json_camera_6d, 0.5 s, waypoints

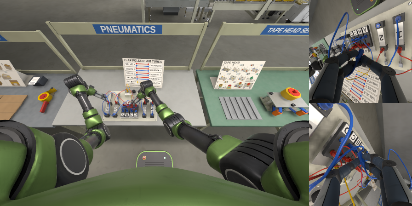R -177 5 896, -66 64 40, -37 19 -91, 2, tips 0 -9 144, 12 13 146, -12 9 146. L -392 -37 812, 59 41 69, -73 -8 68, 0, tips 0 9 144, 12 -14 147, -12 -1 144. Base. Head 0 60. Camera 937, 0 -50 -87
{"right": {"position": [-0.177, 0.005, 0.896], "rotation": [0.658, 0.745, -0.107, -0.367, 0.194, -0.910], "gripper": 0.002, "thumb": [0.000, -0.009, 0.144], "index": [0.012, 0.013, 0.146], "middle": [-0.012, 0.009, 0.146]}, "left": {"position": [-0.392, -0.037, 0.812], "rotation": [-0.335, 0.907, -0.254, -0.731, -0.080, 0.677], "gripper": 0.000, "thumb": [0.000, 0.009, 0.144], "index": [0.012, -0.014, 0.147], "middle": [-0.012, -0.001, 0.144]}, "base": [0.000, 0.000, 0.000], "head": [0.002, 1.046]}

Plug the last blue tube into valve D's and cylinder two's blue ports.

{"right": {"position": [-0.175, 0.032, 0.911], "rotation": [0.619, 0.735, 0.275, -0.379, 0.587, -0.716], "gripper": 0.000, "thumb": [0.000, 0.005, 0.137], "index": [0.012, 0.000, 0.141], "middle": [-0.012, -0.003, 0.141]}, "left": {"position": [-0.384, 0.060, 0.889], "rotation": [-0.386, 0.922, -0.009, -0.747, -0.307, 0.589], "gripper": 0.000, "thumb": [0.000, -0.004, 0.137], "index": [0.012, 0.001, 0.141], "middle": [-0.012, 0.005, 0.141]}, "base": [0.000, 0.000, 0.000], "head": [0.002, 1.046]}
